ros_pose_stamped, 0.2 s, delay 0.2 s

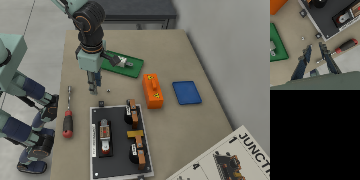R 463 -127 84, 0 0 -100, -21 -98 -1, 32. Camera 555 -620 674, 7 63 -77, 100 0 9
pose: {position: {x: 0.4635, y: -0.1272, z: 0.0838}, orientation: {x: -0.995, y: 0.105, z: -0.002, w: 0.002}}
gripper: {position: 0.0324}

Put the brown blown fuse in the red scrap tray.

pose: {position: {x: 0.4759, y: -0.1682, z: 0.0894}, orientation: {x: -0.969, y: 0.246, z: -0.001, w: 0.003}}
gripper: {position: 0.0364}
